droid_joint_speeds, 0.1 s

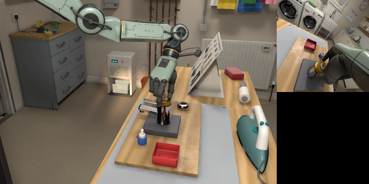R joints -6 48 37 -28 -110 131, 682 -44 146, 1 0 -100, -62 -78 0, 37, tips 20 17 148, 20 95 150, 8 52 89, -13 48 80. Torso joints 841. Base. Camera 521 -964 607, 6 91 -42, 100 -6 0

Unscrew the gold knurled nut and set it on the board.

[0.00, -0.01, 0.02, 0.00, -0.01, 0.00, 0.68, 0.000, 0.000, 0.000, 0.000, 0.000, 0.000, 0.000, 0.000, 0.000, 0.000, 0.000, 0.000, 0.000, 0.000, 0.000, 0.00]
